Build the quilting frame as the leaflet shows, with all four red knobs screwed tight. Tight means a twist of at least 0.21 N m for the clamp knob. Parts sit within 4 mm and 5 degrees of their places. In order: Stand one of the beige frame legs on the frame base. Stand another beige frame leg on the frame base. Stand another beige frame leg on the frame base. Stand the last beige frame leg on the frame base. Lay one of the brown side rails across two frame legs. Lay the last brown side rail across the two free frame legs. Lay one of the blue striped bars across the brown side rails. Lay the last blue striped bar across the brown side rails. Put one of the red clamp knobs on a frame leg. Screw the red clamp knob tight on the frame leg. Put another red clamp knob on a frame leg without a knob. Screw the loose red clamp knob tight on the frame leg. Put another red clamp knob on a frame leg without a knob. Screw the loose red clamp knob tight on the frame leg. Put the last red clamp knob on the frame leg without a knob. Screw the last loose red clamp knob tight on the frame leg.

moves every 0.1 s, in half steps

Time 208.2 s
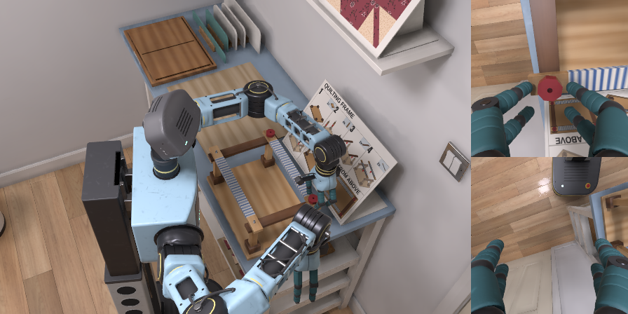C550 R545781395500600500489500599112t519434631i519566631m481566631r481434631e493725338 L571813476500600500461500592042t519529631i519471632m481471631r481529631e523767535

L486500521500358500500
L482498516500358500500
L478498514500358500500
L477498510500360500500e492502515
L475500505500360500500e493504513
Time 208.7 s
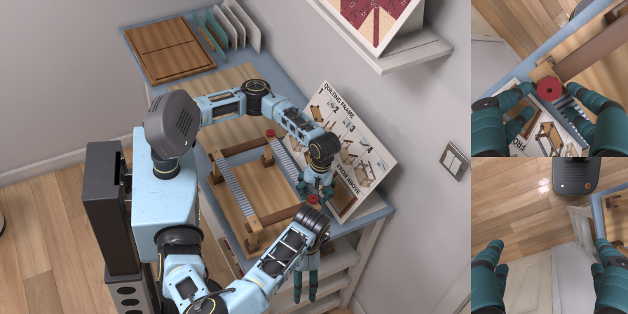C550 R545781395500600500489500599112t519434631i519566631m481566631r481434631e493725338 L567813478500600500401500514042t519529631i519471632m481471631r481529631e521769539

L476500499498358500500e495504510
L476500495498358500500e497502506
L477500489500358500500
L481498488500366500500
L485498490500406500500
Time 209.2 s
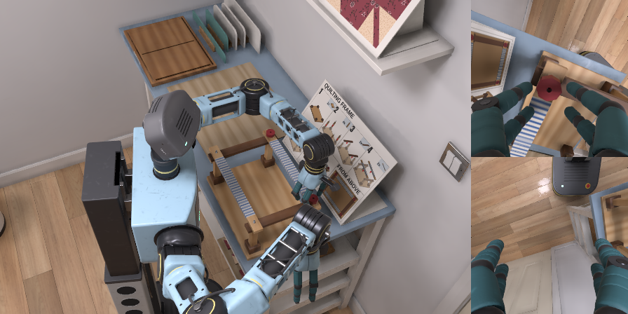C550 R545781395500600500489500599112t519434631i519566631m481566631r481434631e493726338 L563813477500600500436500423042t519529631i519471632m481471631r481529631e521769540

L492498495500450500500
L496500500
hold
hold
hold
Lt500488500i500512500m500512500r500488500
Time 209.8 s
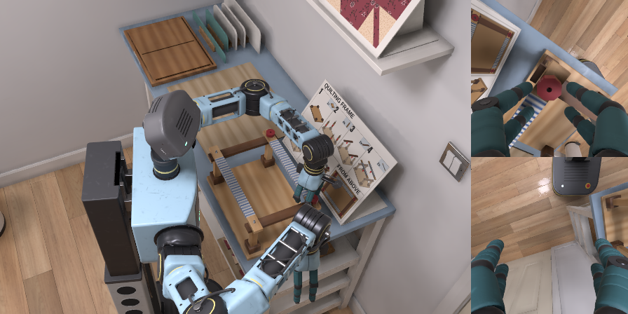C550 R545781395500600500489500599112t519434631i519566631m481566631r481434631e493726338 L563813476500600500447500415041t519528631i519471632m481471631r481529631e521770540

L498500502498500500500t500491498i500514497m500513497r500487497
Lt500496500i500505500m500504500r500496500
Lt499500500i500501500m500504500r500496500
Lt500486496i500520493m500517494r500482494
L498500502500510500500t500473488i500538480m500535481r500464481
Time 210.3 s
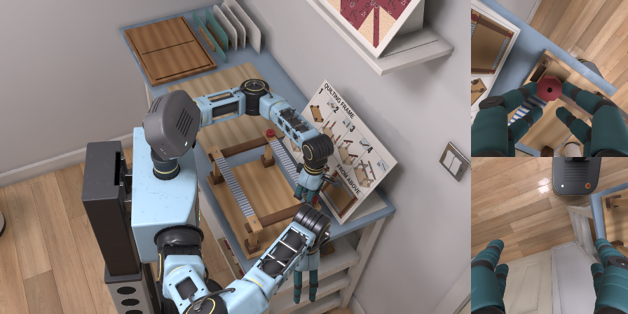C550 R545781395500600500489500599112t519434631i519566631m481566631r481434631e493726338 L563814476500600500447500415024t519520631i519480631m481488629r481512629e521770540

L503500506500550500500t500467481i500546467m500542469r500458469
L509498511500596500500t500471485i500543472m500526481r500474481
L515498514500630500500t500474488i500541476m500523486r500478485
L519498512500644500500t500476489i500538478m500520487r500480487e502490496
L521498506500648498500t500477490i500537480m500519489r500482489
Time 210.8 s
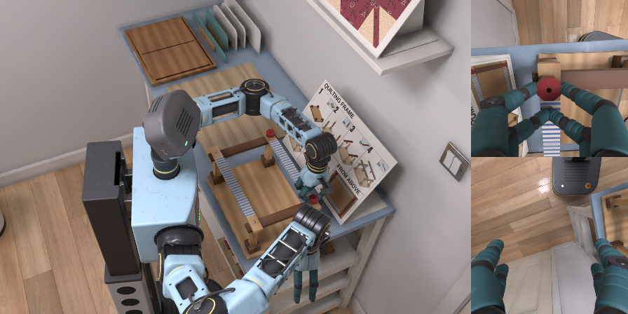C550 R545781395500600500489500599112t519434631i519566631m481566631r481434631e493726338 L566814479500600500403500475023t519519630i519480631m481495626r481505626e521770540

L522498500500650498500t500478491i500535481m500518490r500483490
L521498496500650500500i500534483m500517491r500484491
L519498490500650500500t499479492i500533483m500516491r500485491
L518498486500650500500t499480492i500532484m500514492r500485492e510490479
L514498481500650500500t500481493i500531486m500513493r500487493
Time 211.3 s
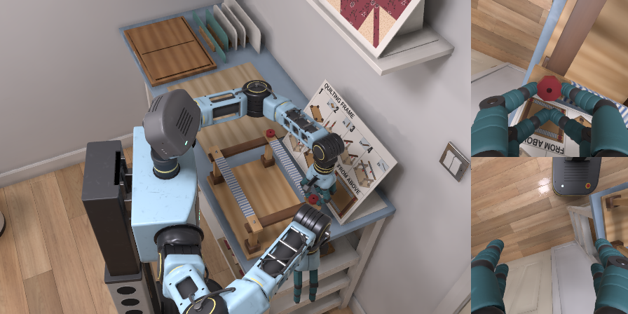C550 R545781395500600500489500599112t519434631i519566631m481566631r481434631e493725338 L570814477500600500425500566023t518519630i519480631m481495626r481505626e522769537

L508498479500650498500t500482493i500529486m500512493r500488493
L505498476500650498500i500528487m500511494r500488494
L499498476498650500500t500482494i500527488m500510495r500489495
L494498477500650500500t500483494r500490495e506496485
L488498479500648500500e505494487
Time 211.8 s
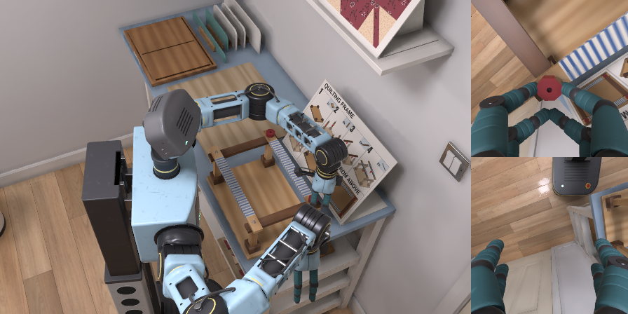C550 R545781395500600500489500599112t519434631i519566631m481566631r481434631e493725338 L571814472500600500535500594023t519520631i519480631m481494626r481506627e524768533

L484498480500648498500i500526489m500509495r500491495e503494492
L480498484500650500500t500484495i500525490m500508496e503496494
L475498487500650500500i500524490r500492496e500498500
L473498491500650500500m500507496e500498502
L474498497500642500500t499485495i500523491m500507497r500493497e497500508
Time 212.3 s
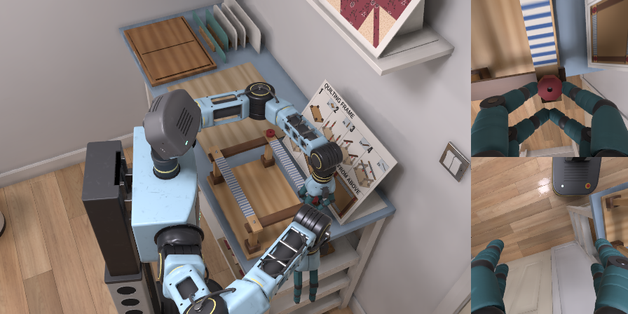C550 R545781395500600500489500599112t519434631i519566631m481566631r481434631e493725338 L567814469500600500599500513024t519520631i519480631m481494627r481506627e524767532

L480498500500602500500i500522491m500506497r500494497e497498508
Lt499486495i500521491m500505497r500495497e497500506
Li500520492m500505498r500495498
Lm500504498r500496498
Lm500505498r500495498
Li501521492
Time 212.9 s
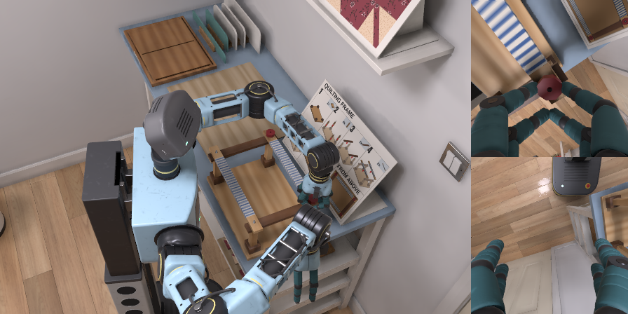C550 R545781395500600500489500599112t519434631i519566631m481566631r481434631e493726338 L566814469500600500598500480024t519520631i519480631m481494627r481506627e524767533

L494498501500518500500
L490498503500548500500
L485498504500578500500
L483498508500594500500
L485498508500582500500t499487496i501520492m500504498r500496498
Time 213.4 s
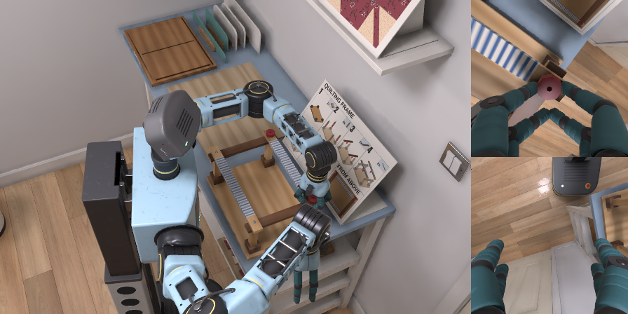C550 R545781395500600500489500599112t519434631i519566631m481566631r481434631e493726338 L564814470500600500581500441024t520520631i519480631m481494627r481506627e523767535

L491498505500552500500
hold
L496498502i501520492
Li501520492
Li502520492
Lt499490497i501515495m500503499r500497499
Lt500497499i500505498m500501499r500499499
L498494502t500501500i500499500m500499500r500501500
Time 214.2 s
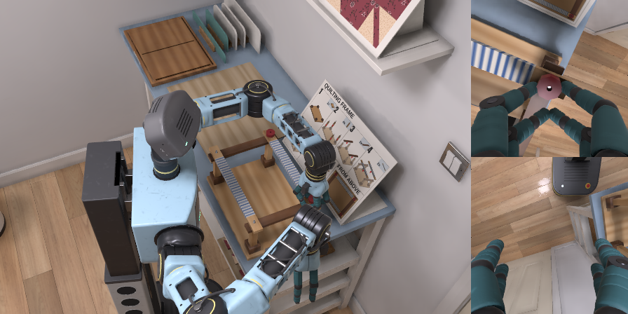C550 R545781395500600500489500599112t519434631i519566631m481566631r481434631e493726338 L563814470500600500571500430025t520520631i519479631m481494627r481506627e523767535

L498480502t500503500i500497500m500497500r500503500
L498462502t500505500i500495500m500495500r500505500
L498444502t499511500i500489500m500483503r500518503
L498440502t499508499i500492499m500482503r500519503e503466492
L498454502t499504500i500496500m500484503r500516503
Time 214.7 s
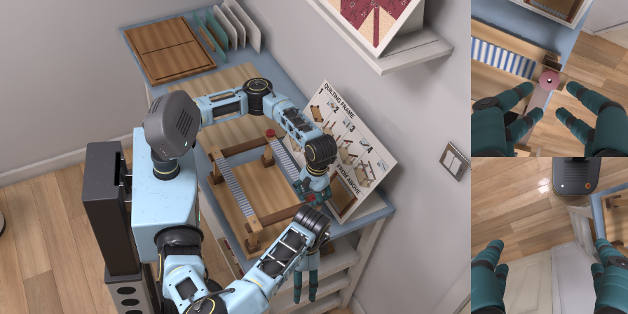C550 R545781395500600500489500599112t519434631i519566631m481566631r481434631e493726338 L563806471500600500571499429044t520531631i519470631m481481629r481520629e523764535

Lm500490502r500509502
Li500501500r500505501
Lm500497501
Lm500498500r500502500
hold
B498502498
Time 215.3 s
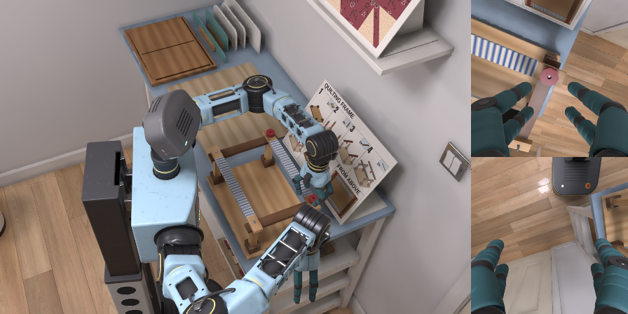C550 R545781395500600500489500599112t519434631i519566631m481566631r481434631e493725338 L563803471500600500571500429045t519531631i519470631m481470631r481530631e523762535

B494508491
L496498502 B487518481
B481528470
B475537462
B470544454
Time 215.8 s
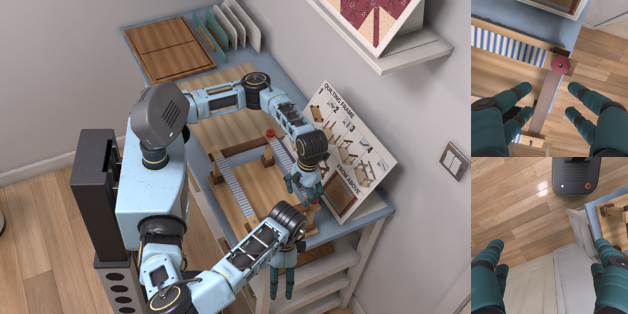C550 R530781398500600500498500600112t519434631i519566631m481566631r481434631e476725345 L555803472500600500564500423045t519531631i519470631m481470631r481530631e521762539

B465550448
B463555443
B462558440
B462558439
B462557441
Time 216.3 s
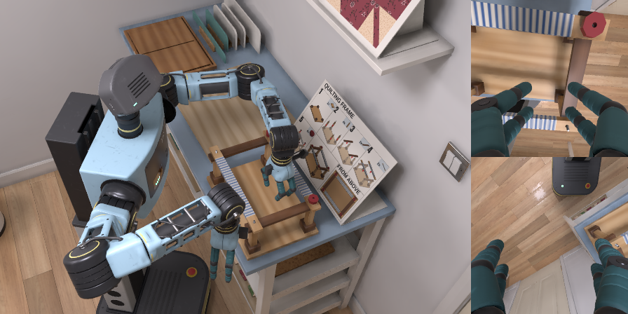C550 R497781410500600500519500598112t519434631i519566631m481566631r481434631e434725369 L537803477500600500546500411045t519531631i519470631m481470631r481530631e518762549

B464554444
B467549449
B471542456
B476534464
B482525473
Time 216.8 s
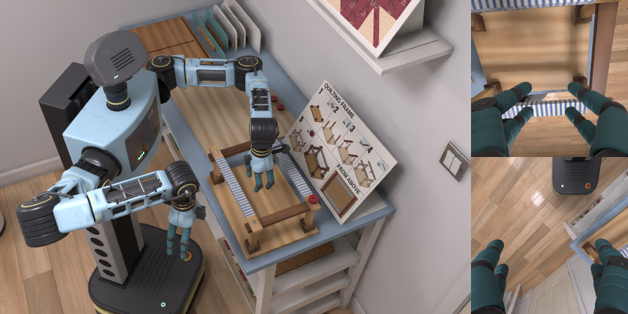C550 R473781424500600500535500594112t519434631i519566631m481566631r481434631e404725395 L524803484500600499531499405045t519531631i519470631m481470631r481530631e517762558

B489516483
hold
hold
hold
hold
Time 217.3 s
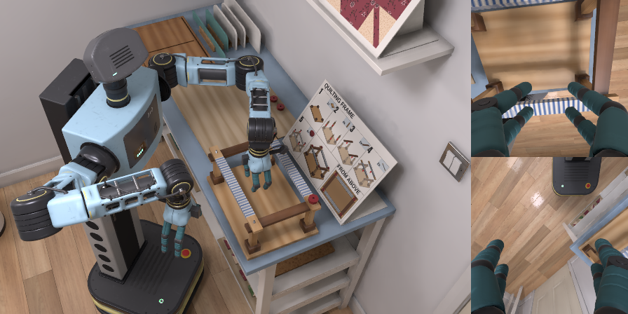C550 R471781425500600501537500593112t519434631i519566631m481566631r481434631e399725400 L523803484500600500530500404045t519531631i519470631m481470631r481530631e517762560

hold
hold
hold
hold
hold
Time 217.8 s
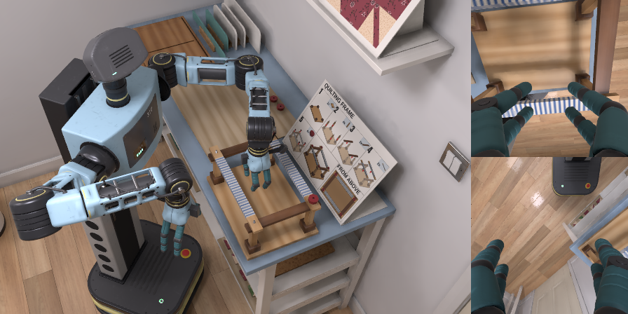C550 R471781425500600500537500593112t519434631i519566631m481566631r481434631e399725400 L522803484500600500530500404045t519531631i519470631m481470631r481530631e517762560

hold
hold
L499498508500496500500
L508494535500476500500
L517488568500454500500
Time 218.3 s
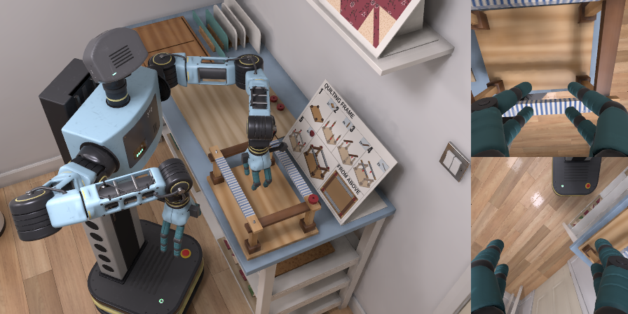C550 R471781425500600500536500593112t519434631i519566631m481566631r481434631e399725400 L523803487500600500536500407045t519531631i519470631m481470631r481530631e517762561

L528486608500432500500
L535486637500420500500
L540488653500416500500e477498634
L541492659502418500500
L541498659502422502500
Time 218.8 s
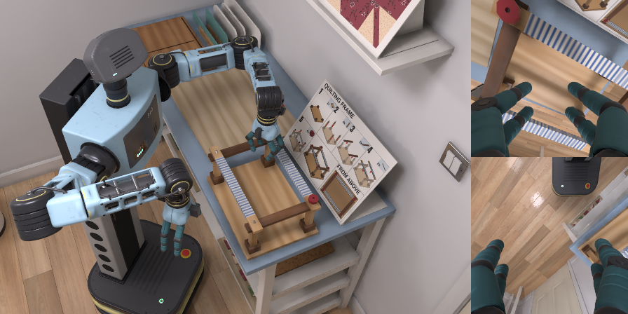C550 R471781426500600500536500593112t519434631i519566631m481566631r481434631e398726400 L531800515501600499580499440044t519531631i519470631m481470631r481530631e514762586

L541502659502426502500
L543508660502430502500
L541514661502432500500
L541520661502432500500e427504595
L541524659502434500500e427502583
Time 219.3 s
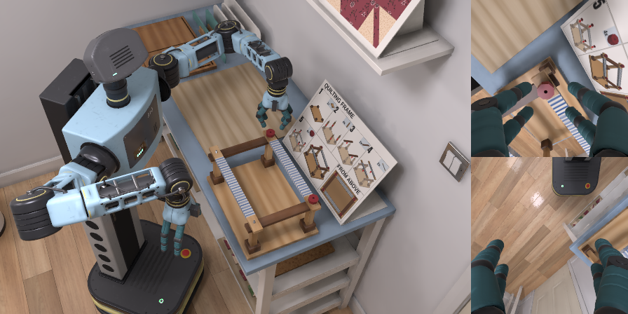C550 R471781426500600500536500593112t519434631i519566631m481566631r481434631e399726400 L539802545500600499598499482044t519531631i519470631m481470631r481530631e501764610

L541530657502434500500e430500569
L541536655502434500500
L540544653502432500500
L540552651502432500500
L538560649502432500500
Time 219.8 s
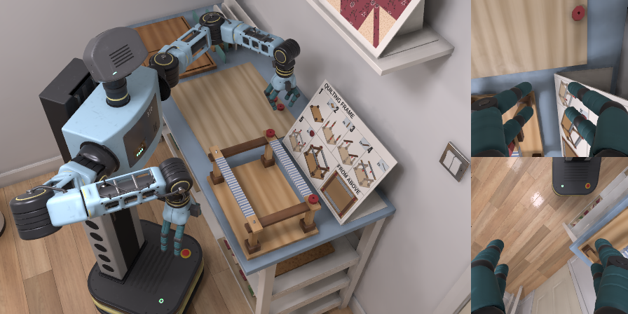C550 R471781426500600500537500593112t519434631i519566631m481566631r481434631e399725400 L549812580500600499594501535044t519531631i519470631m481470631r481530631e487765623

L537568643502430500500
L534578634502430498500
L533588624504430498500
L528594610502432498500
L522594593502438498500
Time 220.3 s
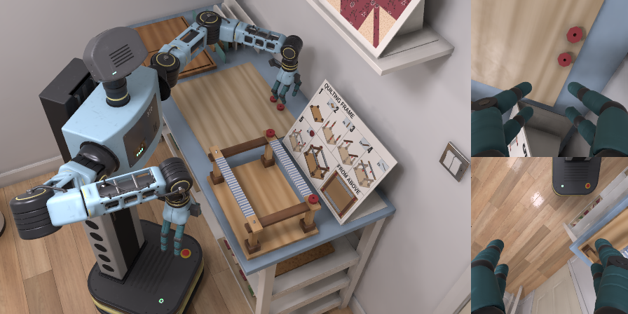C550 R471781426500600500537500593112t519434631i519566631m481566631r481434631e399725400 L556829607499600499565501576044t519531631i519470631m481470631r481530631e482766625

L516586572502446498500
L512570554502458498500
L507544531502472498500
L502522514
hold
